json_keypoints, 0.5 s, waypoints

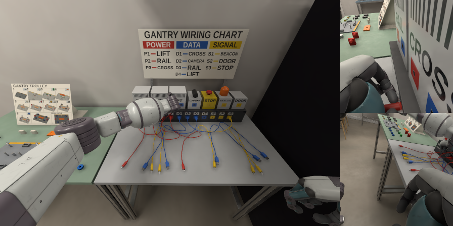R 302 -409 146, -23 13 -96, 50 87 0, 12, tips 24 36 133, 26 81 136, 8 54 93. L 883 117 45, 44 5 -89, 11 -99 0, 1, tips 19 -42 132, 27 -72 136, 9 -56 78. Base. Head 0 37. Camera 201 0 607, 80 0 -60, 0 -100 0
{"right": {"points": [329.5, -425.1, 261.7, 294.5, -422.6, 145.9, 310.1, -395.2, 146.1], "thumb": [24.2, 35.7, 133.3], "index": [26.0, 81.0, 135.5], "middle": [8.3, 54.5, 92.9]}, "left": {"points": [829.2, 110.3, 152.1, 883.7, 106.1, 44.7, 881.4, 127.1, 44.8], "thumb": [18.8, -42.4, 132.5], "index": [27.4, -71.5, 136.1], "middle": [8.6, -56.4, 78.2]}, "base": [0.0, 0.0, 0.000], "head": [0.000, 0.647]}

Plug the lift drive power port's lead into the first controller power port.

{"right": {"points": [331.2, -424.8, 261.6, 296.1, -422.3, 145.8, 311.7, -395.0, 145.9], "thumb": [23.9, 35.1, 133.3], "index": [26.0, 80.4, 135.4], "middle": [8.0, 54.6, 92.6]}, "left": {"points": [834.4, 110.4, 151.2, 889.3, 99.9, 43.7, 885.7, 133.3, 43.8], "thumb": [24.6, -35.5, 133.0], "index": [25.7, -84.0, 135.0], "middle": [8.6, -55.4, 89.3]}, "base": [-0.1, 0.2, 0.000], "head": [-0.003, 0.647]}
